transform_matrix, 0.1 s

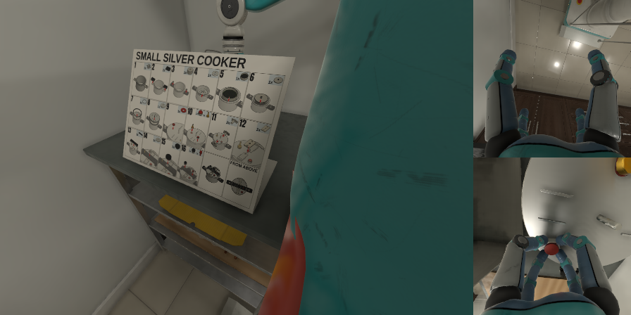R 385 -518 131, 0 0 -100, -55 -84 0, 21, tips 0 -18 123, 17 0 123, 0 17 123, -18 0 123. L 301 298 155, 0 0 -100, -50 -87 0, 126, tips 0 73 123, 73 0 123, 0 -73 123, -73 0 123. Base. Head -60 38. Camera 119 -75 296, 39 -68 -62, -87 -50 0
right matrix: 0.836 -0.548 -0.004 0.385 -0.548 -0.836 -0.002 -0.518 -0.003 0.004 -1.000 0.131; gripper: 0.021; thumb: 0.000 -0.018 0.123; index: 0.017 0.000 0.123; middle: 0.000 0.017 0.123; ring: -0.018 0.000 0.123
left matrix: 0.866 -0.499 0.000 0.301 -0.499 -0.866 0.002 0.298 -0.001 -0.002 -1.000 0.155; gripper: 0.126; thumb: 0.000 0.073 0.123; index: 0.073 0.000 0.123; middle: 0.000 -0.073 0.123; ring: -0.073 0.000 0.123
base: 0.000 0.000 0.000
head: -1.046 0.662

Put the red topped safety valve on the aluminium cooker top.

right matrix: 0.836 -0.549 -0.004 0.385 -0.549 -0.836 -0.001 -0.518 -0.003 0.004 -1.000 0.131; gripper: 0.025; thumb: 0.000 -0.020 0.123; index: 0.019 0.000 0.123; middle: 0.000 0.019 0.123; ring: -0.020 0.000 0.123
base: 0.000 0.000 0.001
head: -1.044 0.663
